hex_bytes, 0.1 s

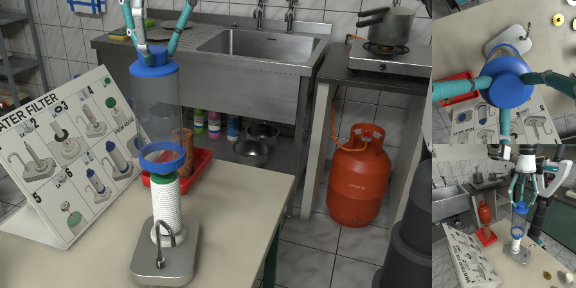R -100 193 646, -1 100 0, -93 -1 -36, 40, tips 0 -23 198, 26 15 199, -22 14 199. Camera 618, 0 49 87, 100 0 0

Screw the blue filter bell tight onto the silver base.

7FF80081B800800800DAA800800800800800800800800800
